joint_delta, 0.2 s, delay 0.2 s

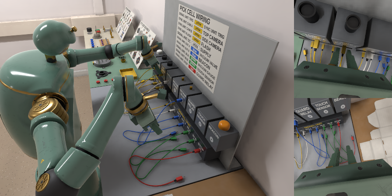R joints 118 84 -73 126 127 -113 79, 455 -379 256, 50 0 -87, 0 -100 0, 22. L joints 94 25 -61 92 98 -123 97, 643 131 190, 50 0 -87, 0 -100 0, 22. Torso joints 229. Camera 281 -844 742, 23 78 -58, 96 -29 0

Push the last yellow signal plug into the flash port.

R501500501500502498501500 L494632531615580476504500
